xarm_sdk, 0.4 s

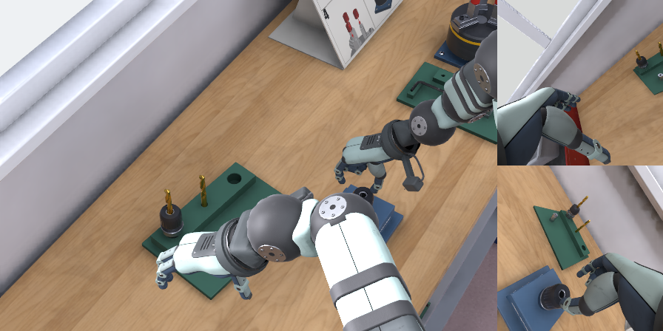R 405 -406 125, 0 0 -100, 100 0 0, 28, tips 13 12 105, 12 67 106, 6 36 62, -8 33 56. L 508 -18 347, 0 0 -100, -100 0 0, 81, tips 13 10 103, 18 -89 104, 3 -89 105, -11 -90 102. Base. Camera 258 470 1229, 23 -59 -77, -94 -35 -1
right.set_servo_cartesian([405.2, -406.5, 125.1, 179.8, 0.2, 89.9])
right.set_gripper_position(291)
right.move_thumb(12.6, 11.5, 104.7)
right.move_index(12.4, 67.3, 105.6)
right.move_middle(5.5, 36.2, 61.9)
right.move_ring(-8.1, 33.5, 55.8)
left.set_servo_cartesian([508.4, -18.2, 347.1, 179.9, 0.1, -90.0])
left.set_gripper_position(850)
left.move_thumb(12.6, 10.3, 103.3)
left.move_index(17.8, -89.0, 104.3)
left.move_middle(3.3, -89.5, 105.3)
left.move_ring(-10.6, -90.1, 102.1)
base.move(0.0, 0.0, 0.0)

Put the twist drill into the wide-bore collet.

right.set_servo_cartesian([451.1, -392.8, 142.4, 179.9, 0.1, 87.5])
right.set_gripper_position(293)
right.move_thumb(13.0, 12.1, 104.6)
right.move_index(12.3, 67.2, 105.6)
right.move_middle(5.5, 36.2, 62.1)
right.move_ring(-8.1, 33.4, 55.9)
left.set_servo_cartesian([508.9, -18.3, 346.8, 179.9, 0.1, -90.0])
base.move(0.1, 0.0, 0.0)
